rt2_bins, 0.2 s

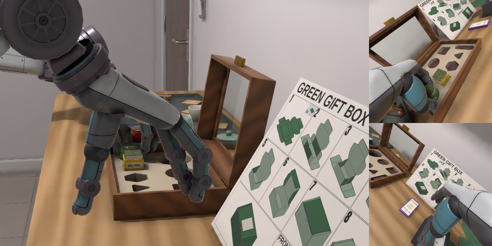R 640 -601 164, 0 0 -100, 97 26 0, 119, tips 21 -14 152, 30 130 154, 6 130 155. L 670 -58 49, 1 -1 -100, -88 47 -1, 38, tips 21 -28 153, 30 -87 155, 5 -85 154. Base. Camera 582 -1235 423, 17 95 -26, 98 -17 1

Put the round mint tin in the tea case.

0 128 128 128 128 128 128 0 128 128 128 128 128 128 128 128 128 128 128 128 128 128 128 206 127 132 129 128 126 129 128 127 128 128 128 128
